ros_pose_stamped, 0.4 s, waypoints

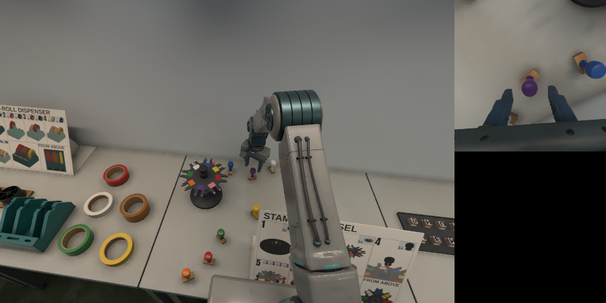R 635 121 88, 0 0 -100, 44 90 0, 50. Base. Camera 4 160 812, 70 8 -71, 12 -99 0
pose: {position: {x: 0.6347, y: 0.1209, z: 0.0881}, orientation: {x: -0.224, y: -0.975, z: -0.001, w: 0.001}}
gripper: {position: 0.0503}
base: {forward: 0.0000, left: 0.0000, turn_left: 0.000}

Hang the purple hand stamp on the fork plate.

pose: {position: {x: 0.6352, y: 0.1198, z: 0.0616}, orientation: {x: -0.224, y: -0.975, z: -0.001, w: 0.001}}
